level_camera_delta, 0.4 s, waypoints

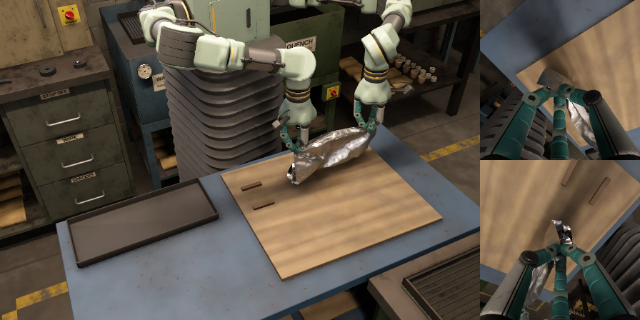R 122 783 983, 2 100 -4, -39 5 92, 0, tips 0 -7 148, 5 5 150, -4 4 147. L 332 791 1075, 2 100 -4, 38 -5 -92, 0, tips 0 8 148, 4 -5 148, -5 -4 149. Camera 921, -2 64 77, 100 4 0

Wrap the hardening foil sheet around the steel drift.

R490501515496500499545t500531479i464478464m532480470 L495501514495500499543t500471480i467522468m534521467
